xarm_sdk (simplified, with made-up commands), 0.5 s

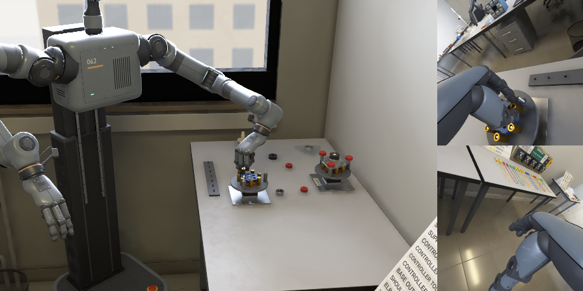R 443 -405 158, 0 0 -100, 100 0 0, 96, tips 17 -13 122, 29 106 123, 6 107 125, -18 107 121. L 488 304 99, 1 -3 -100, 2 100 -3, 1, tips 16 -33 123, 25 -59 125, 6 -43 69, -13 -41 62. Base. Camera 1541 -894 883, -64 65 -40, 71 71 1
right.set_servo_cartesian([442.6, -405.3, 157.8, -180.0, 0.0, 90.0])
right.set_gripper_position(850)
right.move_thumb(16.8, -12.7, 121.9)
right.move_index(29.1, 106.0, 123.5)
right.move_middle(5.6, 107.0, 124.6)
right.move_ring(-18.0, 106.8, 121.1)
left.set_servo_cartesian([487.6, 304.5, 98.6, -178.4, 0.4, 178.9])
left.set_gripper_position(12)
left.move_thumb(16.3, -33.2, 123.4)
left.move_index(24.5, -58.7, 125.2)
left.move_middle(5.6, -43.5, 69.3)
left.move_ring(-13.3, -41.4, 61.6)
base.move(0.0, 0.0, 0.0)

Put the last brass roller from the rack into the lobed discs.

right.set_servo_cartesian([442.6, -405.4, 157.7, -180.0, 0.0, 90.0])
right.move_index(29.1, 105.9, 123.5)
left.set_servo_cartesian([488.0, 303.6, 92.8, -178.4, 0.3, 178.9])
left.set_gripper_position(0)
left.move_thumb(17.2, -37.2, 122.4)
left.move_index(24.5, -54.8, 124.0)
left.move_middle(5.6, -43.5, 70.1)
left.move_ring(-13.2, -41.5, 61.6)
base.move(0.0, 0.1, 0.0)
